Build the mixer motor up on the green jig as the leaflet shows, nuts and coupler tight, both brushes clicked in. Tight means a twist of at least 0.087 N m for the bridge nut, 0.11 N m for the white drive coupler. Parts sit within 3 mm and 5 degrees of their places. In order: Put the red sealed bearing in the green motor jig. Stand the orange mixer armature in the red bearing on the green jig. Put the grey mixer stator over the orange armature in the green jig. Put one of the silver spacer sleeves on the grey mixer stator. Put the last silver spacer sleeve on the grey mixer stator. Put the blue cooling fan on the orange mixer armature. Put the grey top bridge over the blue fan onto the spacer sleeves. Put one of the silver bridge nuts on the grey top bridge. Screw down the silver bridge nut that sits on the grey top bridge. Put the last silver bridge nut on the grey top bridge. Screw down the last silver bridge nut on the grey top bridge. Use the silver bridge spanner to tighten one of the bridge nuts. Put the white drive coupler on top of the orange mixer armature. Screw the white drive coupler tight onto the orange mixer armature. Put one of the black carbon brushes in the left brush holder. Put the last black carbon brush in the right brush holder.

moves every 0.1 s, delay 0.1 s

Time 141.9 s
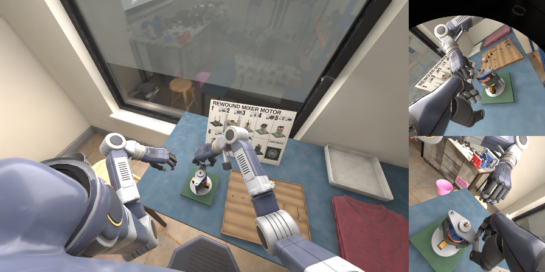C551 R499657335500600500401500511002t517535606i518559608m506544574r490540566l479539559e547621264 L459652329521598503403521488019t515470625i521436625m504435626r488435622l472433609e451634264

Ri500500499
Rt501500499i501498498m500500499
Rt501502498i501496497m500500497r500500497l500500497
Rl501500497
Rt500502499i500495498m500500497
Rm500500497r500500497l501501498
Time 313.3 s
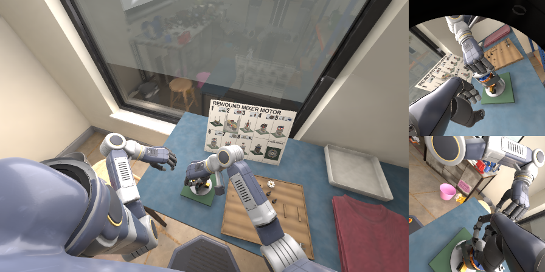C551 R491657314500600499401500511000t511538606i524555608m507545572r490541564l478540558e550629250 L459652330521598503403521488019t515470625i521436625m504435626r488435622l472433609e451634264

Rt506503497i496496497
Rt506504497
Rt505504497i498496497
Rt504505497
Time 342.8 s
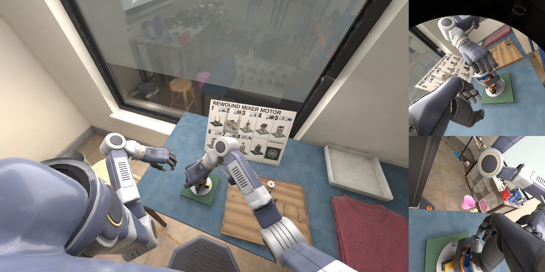C551 R491658315494599512411500455007t518532606i518563608m507544574r490540566l478539560e551624259 L459652330521598503403521488019t515470625i521436625m504435626r488435622l472433609e451634264

Rt500500501
Rt500504501i500495500
hold
Ri499500500
Rt500502500i500501499
R502503498
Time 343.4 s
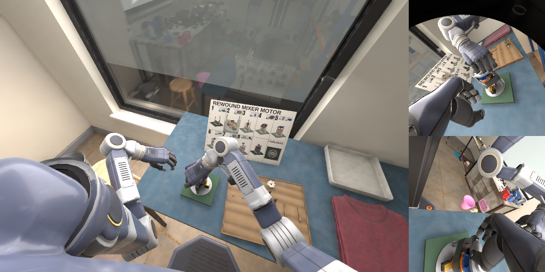C551 R491658315493599512411500455002t518535606i518561608m507544575r490540566l478539560e551624260 L460652330521598503403521488019t515470625i521436625m504435626r488435622l472433609e451634264

Rt500497500i500499499
Rt501502498i501492497m500500498r500500499l500500498
Rt501509496i502487494m500500497r500500497l501500497
Rt502514493i503484491
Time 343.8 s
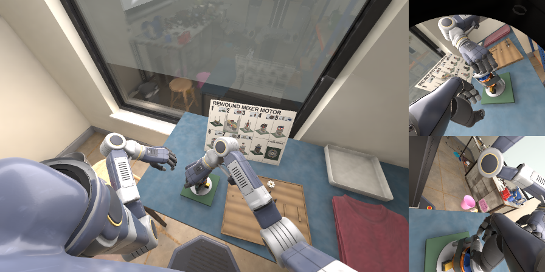C551 R491659315493599512411500455003t517535605i518562607m507544574r490540566l478539560e551624259 L460652330521598503403521488019t515470625i521436625m504435626r488435622l472433609e451634264

Ri503486493m499500497r500500497l501501497
R502500498t502512494m500500497r500500497
Rm500500497l501501498
R501500499t503512494i503488494m500500497r500500497l500501498
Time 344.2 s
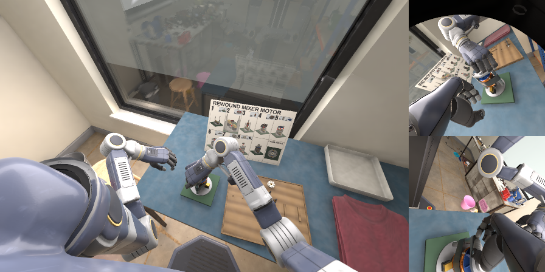C551 R491658315494599512411500455000t517538604i519556606m506544570r490540562l479540556e551624259 L460652330521598503403521488019t515470625i521436625m504435626r488435622l472433609e451634264

Rt503512493i503487493m500500497r500501497l500500498
R501500499m500500497l500500498
Rm500500497r500501497l500501498
hold
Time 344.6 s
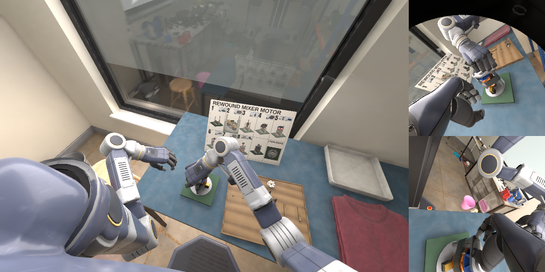C551 R491658315494599512411500455000t517539605i519556606m507544567r490541558l479540553e551624259 L460652330521598503403521488019t515470625i521436625m504435626r488435622l472433609e451634264

Rm500500497r500501498l500501498
hold
hold
R501500499500504500500
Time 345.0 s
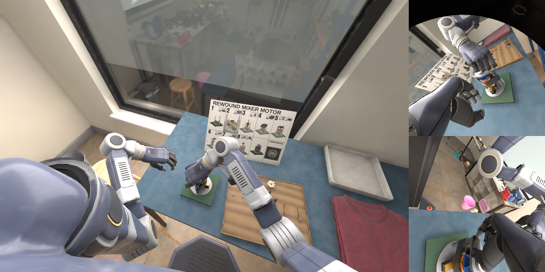C551 R491658315494599512411500455000t517539605i519556607m507544563r490542556l479541551e551624259 L460652330521598503403521488019t515470625i521436625m504435626r488435622l472433609e451634264

R501500499500508500500
R501500499500511500500
R501501499500512500500
R501501499501511500500
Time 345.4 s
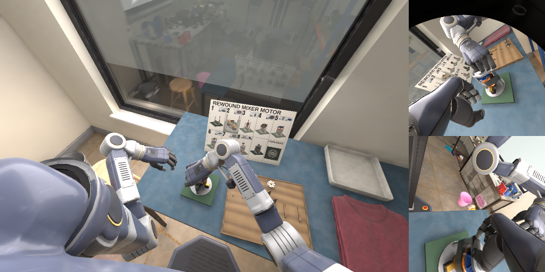C551 R491658315495599512406500466000t516539605i519556607m507544563r490542556l479541551e551626257 L460652330521598503403521488019t515470625i521436625m504435626r488435622l472433609e451634264

R502501499500511500500
R502501499500512500500
R502501499500512500500
R502501499500511500500
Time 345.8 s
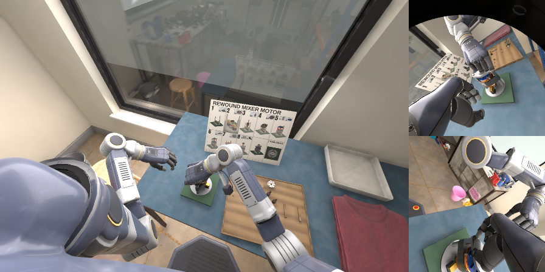C551 R491658315498599514401500483000t516539605i519556607m507544563r490542556l479541551e552628252 L460652330521598503403521488019t515470625i521436625m504435626r488435622l472433609e451634264

R501500499500511500500
R502500499500512500500
R502500498500512500500
R502500498500511500500
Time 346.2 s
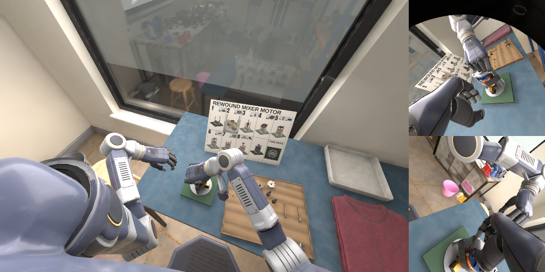C551 R491658315500599513400500501000t516539605i519556607m507544563r490542556l479541551e552630248 L460652330521598503403521488019t515470625i521436625m504435626r488435622l472433609e451634264

R502500498500511500500
R502500499500512500500
R502500498500512500500
R502500498501511500500
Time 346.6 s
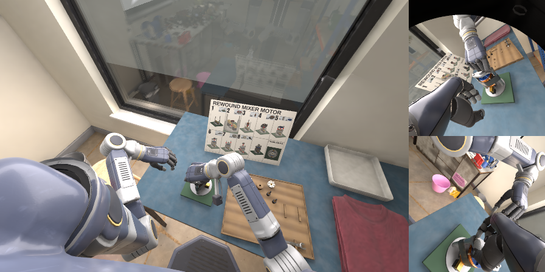C551 R492658315502599513402500518000t516539605i519556607m507544563r490542556l479541551e552631244 L460652330521598503403521488019t515470625i521436625m504435626r488435622l472433609e451634264

R502500498500511500500
R501500498500511500500
R501500497500512500500
R501500497500512500500
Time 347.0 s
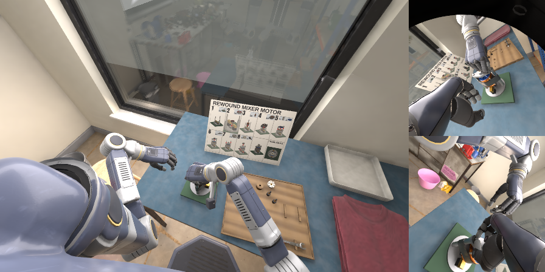C551 R492658315504599513406500534000t515538605i519556607m507544563r490542556l479541551e552632240 L460652329521598503403521488019t515470625i521436625m504435626r488435622l472433609e451634264

R501500497500511500500
R501500497500511500500
R501500497500511500500
R501500497500511500500
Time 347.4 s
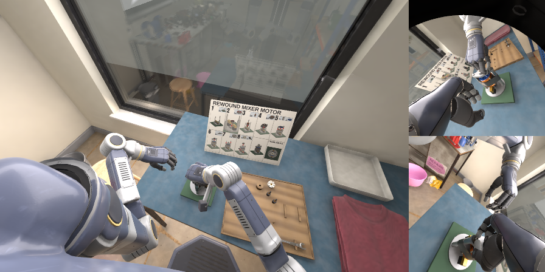C551 R492658315506599512414500551000t515538605i519556607m507544563r490542556l479541551e551632237 L460652329521598503403521488019t515470625i521436625m504435626r488435622l472433609e451634264

R500500496500511500500
R500500495500511500500t504515491i503485491m500501500r500501500l500501500
R500500495500511500500
R499500495500511499500
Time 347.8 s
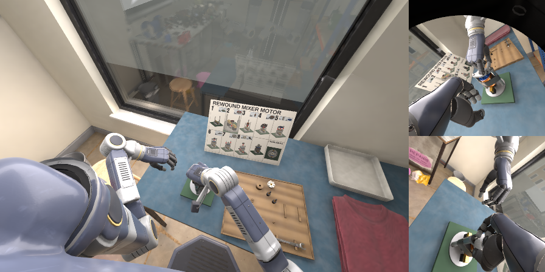C551 R492658315508599511424499565000t515540605i519556607m507545563r490542556l479542551e551633235 L460652329521598503403521488019t515470625i521436625m504435626r488435622l472433609e451634264

R499501495500510499500
R499501495499510500500
R499501494499511500500
R499501494500508500500
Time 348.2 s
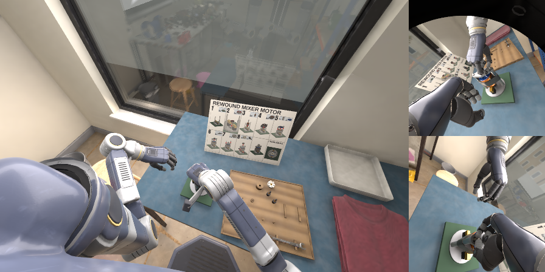C551 R492658315510599509436500577000t513541605i519555607m507545563r490543556l479542551e550633235 L459652329521598503403521488019t515470625i521436625m504435626r488435622l472433609e451634264

hold
hold
R501499498500500500500
Rt508513492
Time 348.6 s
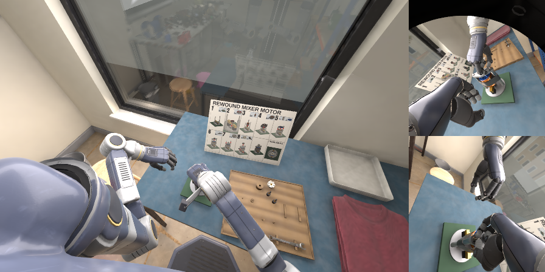C551 R492658315511599509441499581000t513541605i519555607m507545563r490543556l479542551e550633234 L459652329521598503403521488019t515470625i521436625m504435626r488435622l472433609e451634264

hold
hold
hold
R500499499500500500500
hold
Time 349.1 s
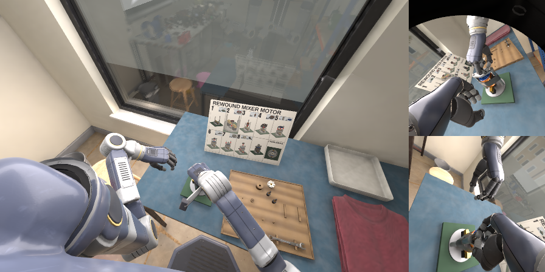C551 R493658316511599509441499581000t516541606i519554607m507545563r490543556l479542551e550633234 L459652329521598503403521488019t515470625i521436625m504435626r488435622l472433609e451634264

R500500498
Rt503515490i503487492
R497499497t502514491
hold
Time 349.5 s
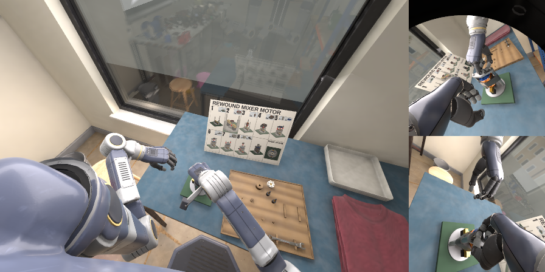C551 R493658316511599509442499581000t518542605i519552606m507545563r490543556l479542551e550633235 L459652330520598503403521488019t515470625i521436625m504435626r488435622l472433609e451634264

Rt501509495i502492496
Rt500502499i500499499
Rt500499500i500501500
Rt500492501i499508500m500501503r500498504l500500502
Ri499508500m500499507r500499504l500498505
Rt501492502i499507501m500499504r500497504l500498503
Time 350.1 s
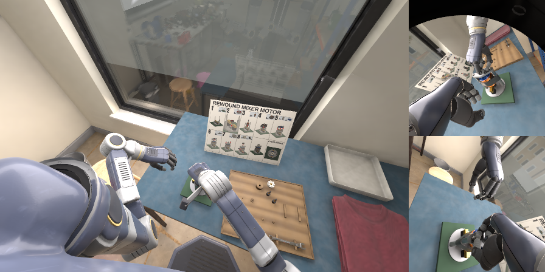C551 R493658316511599509441499581000t517539606i519554607m507545563r490542557l479542551e550633235 L459652330520598503403521488019t515470625i521436625m504435626r488435622l472433609e451634264

Rt501495500m500498506r500499505l501498505
Rt500498500m500501503r500499505l500500503
R501499498500499500500t500500499m499501503r500500503l500499504
R499498496500496500500t500501500m500500502r500500502
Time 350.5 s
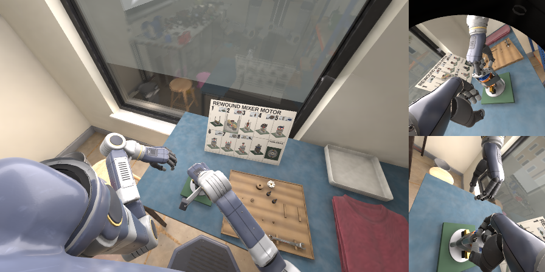C551 R493658316511599509441499581006t518532607i518561608m507544570r490540563l479540557e550633235 L460652330521598503403521488019t515470625i521436625m504435626r488435622l472433609e451634264

R498498495500492500500m500500502r500500502l500499502
R499498496499489500500
R500499498500486500500m500500502
R500499499500484500500
